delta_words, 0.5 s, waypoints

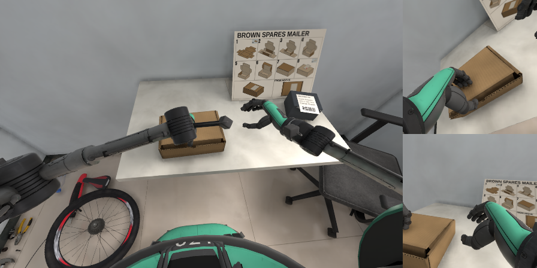R 162 406 377, -66 67 33, -1 -45 89, 44, tips 15 19 124, 21 77 125, 4 79 126, -12 80 121, -27 81 109. L -38 436 308, 0 100 1, 12 1 -99, 43, tips 16 -22 124, 21 -79 125, 4 -81 125, -13 -87 122, -27 -81 109. Base. Head -5 48. Camera 534, 1 80 59, 100 -1 0

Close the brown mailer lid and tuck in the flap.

R right 110 down 3 near 18 tipaway 15 cw 20 tipright 13 open 5t500496500i500502500m500501500r500500500l500500500 L down 10 near 7 tipnear 9 tipright 1 open 7t499508500i500500500m500502500r500507500l500499500 B500500500
